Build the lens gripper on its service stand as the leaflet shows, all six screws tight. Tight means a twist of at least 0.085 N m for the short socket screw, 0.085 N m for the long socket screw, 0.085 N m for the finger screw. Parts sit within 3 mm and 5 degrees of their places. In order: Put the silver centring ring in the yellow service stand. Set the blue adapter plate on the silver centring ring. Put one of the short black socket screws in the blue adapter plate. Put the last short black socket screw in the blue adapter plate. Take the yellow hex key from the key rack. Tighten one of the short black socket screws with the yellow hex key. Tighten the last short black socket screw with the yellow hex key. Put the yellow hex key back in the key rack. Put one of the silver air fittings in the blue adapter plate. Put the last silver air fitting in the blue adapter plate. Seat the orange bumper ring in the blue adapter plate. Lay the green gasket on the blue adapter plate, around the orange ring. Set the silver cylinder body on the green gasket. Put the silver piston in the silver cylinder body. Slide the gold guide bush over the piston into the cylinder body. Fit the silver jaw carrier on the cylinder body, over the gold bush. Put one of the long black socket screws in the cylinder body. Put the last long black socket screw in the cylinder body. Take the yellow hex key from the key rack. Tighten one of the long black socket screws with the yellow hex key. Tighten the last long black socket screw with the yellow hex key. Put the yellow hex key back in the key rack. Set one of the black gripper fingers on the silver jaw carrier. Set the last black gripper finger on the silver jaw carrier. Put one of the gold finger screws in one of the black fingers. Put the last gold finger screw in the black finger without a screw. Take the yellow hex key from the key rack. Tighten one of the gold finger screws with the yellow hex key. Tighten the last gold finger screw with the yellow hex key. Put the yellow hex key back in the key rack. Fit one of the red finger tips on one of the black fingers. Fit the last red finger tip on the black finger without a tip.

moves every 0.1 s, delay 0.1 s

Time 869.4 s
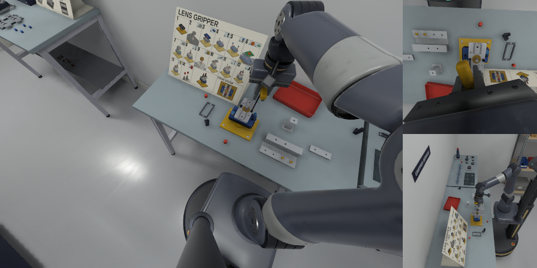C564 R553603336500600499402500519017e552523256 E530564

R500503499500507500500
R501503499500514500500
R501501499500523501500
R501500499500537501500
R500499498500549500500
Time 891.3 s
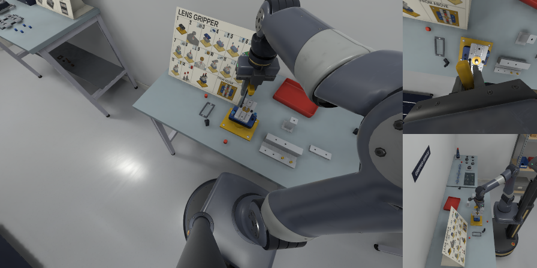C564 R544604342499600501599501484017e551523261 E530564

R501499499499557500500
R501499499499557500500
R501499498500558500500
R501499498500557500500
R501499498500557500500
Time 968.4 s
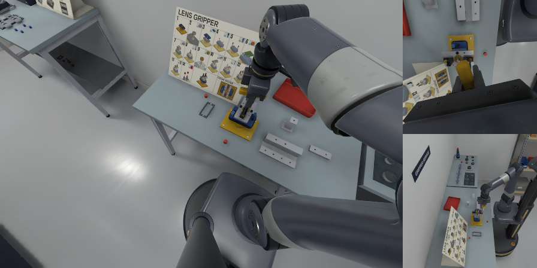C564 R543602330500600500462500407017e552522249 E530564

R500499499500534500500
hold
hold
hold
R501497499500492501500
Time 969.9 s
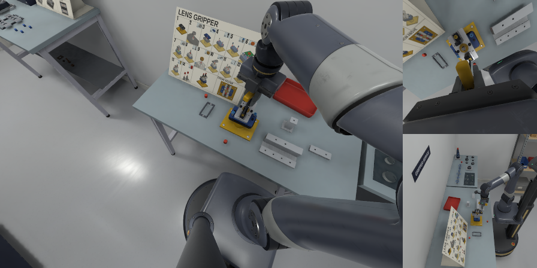C564 R543601331499600500579501439017e552522249 E530564

R500499499500443500500
R500499500500442500500
R501500500500441500500
R501500500500441500500
R501500498501442500500
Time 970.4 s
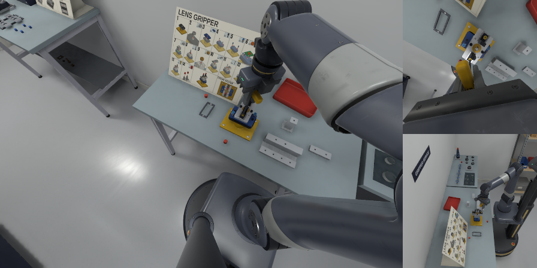C564 R543601331499600499590501543017e552522250 E530564

R500499498501442500500
R500499499500442500500
R501500500500442500500
R501500500500442500500
R501499499501441500500
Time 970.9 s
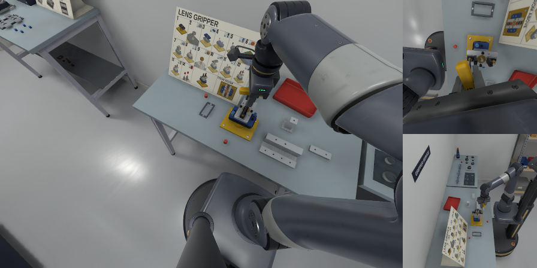C564 R543601330499600499503501600017e552522250 E530564

R501499499501442500500
R501500499500442500500
R501500499500441500500
R500500500500442500500
R501500499501446500500
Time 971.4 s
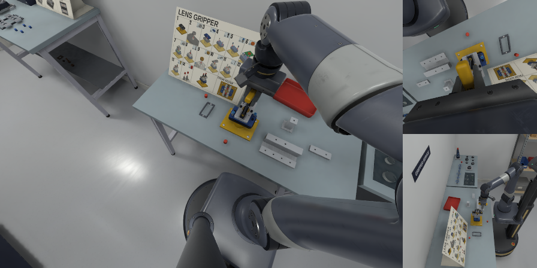C564 R543601330500600500412500548017e552522249 E530564

R501501500500469500500
R500502499500495500500
R500502499500513500500
R501501499500524500500
R500500499500538500500
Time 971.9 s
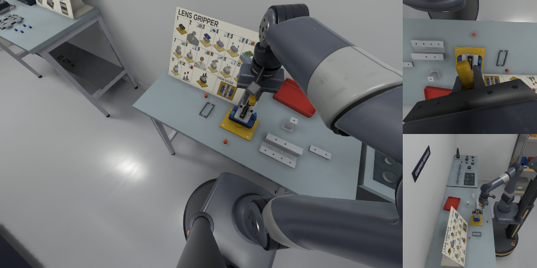C564 R543602330500600500403500525017e552522249 E530564

R500500499500550500500
R500500499500555500500
R501500500499557501500
R501500500499558501500
R500500499500557500500
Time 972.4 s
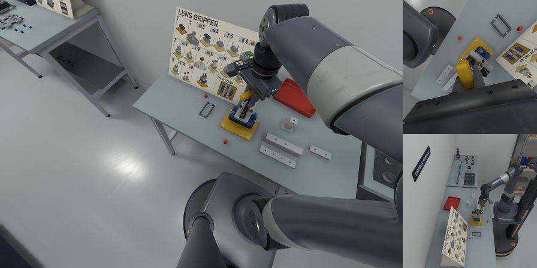C564 R543602330499600500466500594017e552522250 E530564

R500500499500556500500
R500500499500557500500
R501500500499557501500
R501500500499557501500
R500500499500557500500
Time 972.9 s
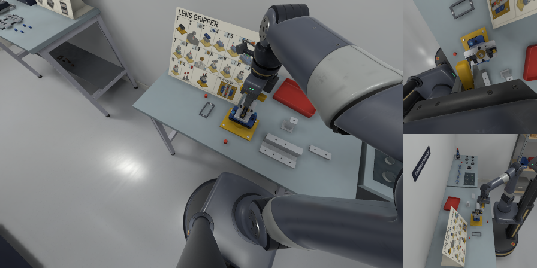C564 R543602331499600500566501575017e552522250 E530564

R500500499500558500500
R500500499500557500500
R501500499500557501500
R501500499500557501500
R501500499500557501500
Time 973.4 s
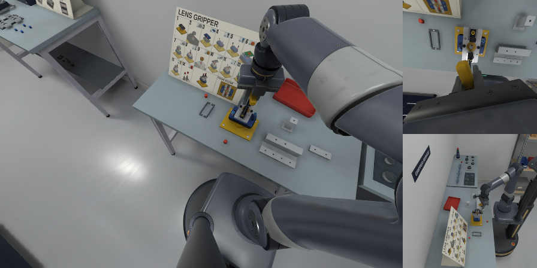C564 R543602330499600501597501477017e552522250 E530564

R500500500499557500500
R500500500499557500500
R500500499500557500500
R500500499501557500500
R501500498501557501500
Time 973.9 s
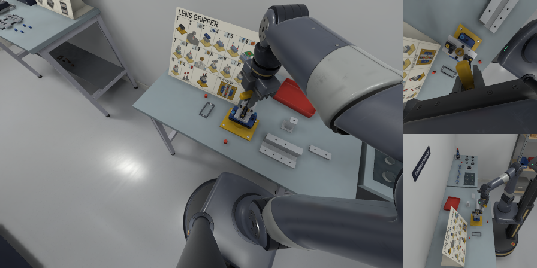C564 R543602331500600500525500403017e551522250 E530564

R501500499500557501500
R501500499500557501500
R500500499500553500500
R500500499500534500500
hold
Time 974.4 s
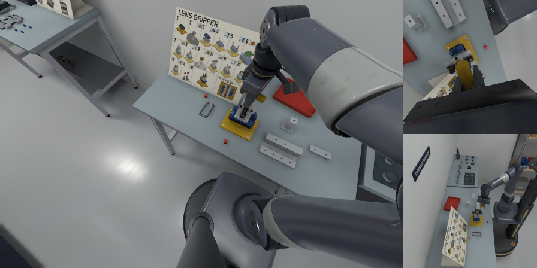C564 R543602330500600501432501427017e552522249 E530564

R500500499500502500500
hold
hold
R501497500499492501500
R501495500499482501500
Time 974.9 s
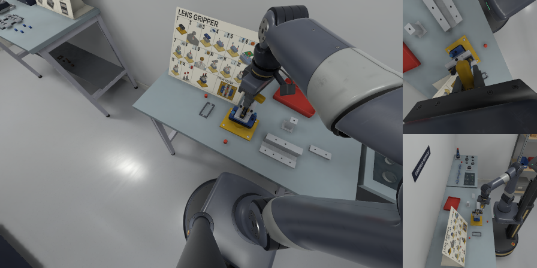C564 R543602330500600501430501429017e552522249 E530564

R501495500500465500500
R501498499501450500500
R500499500500444500500
R500499500500442500500
R501500500500442500500
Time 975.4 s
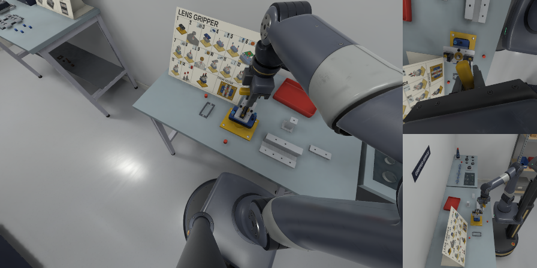C564 R543601331500600500503500400017e552522249 E530564

R501500499500442500500
R500500499500442500500
R500499499500442500500
R501499500500441500500
R501500500500442500500
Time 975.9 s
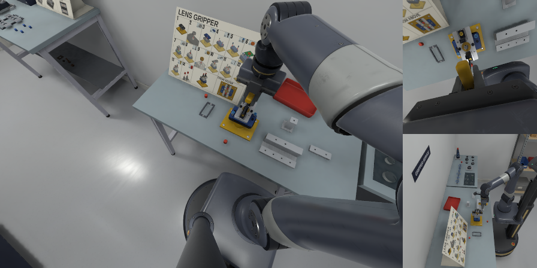C564 R543601330499600500590501457017e552522249 E530564

R500500499500442500500
R500500499500442500500
R501499499500442500500
R501499499500442500500
R500500500500441500500
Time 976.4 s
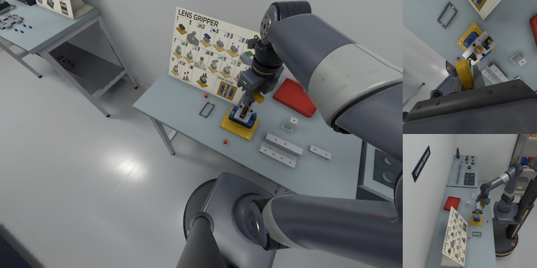C564 R543601330499600499579501561017e552522250 E530564

R500500499501442500500
R501500499501441500500
R501499499500442500500
R501499499500441500500
R501500499500441500500
